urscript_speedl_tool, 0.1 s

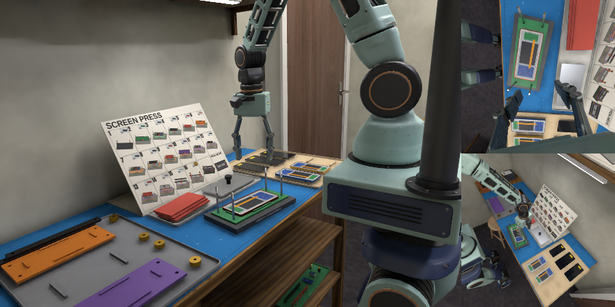R 54 284 965, 0 100 0, -94 0 33, 81. Base. Camera 430, -1 28 96, 100 5 0

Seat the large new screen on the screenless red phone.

speedl(in_tool([-0.240, 0.026, -0.001, 0.02, -0.02, -0.64]), a=5)
rq_move(106)
set_base([0.000, 0.000, 0.00])
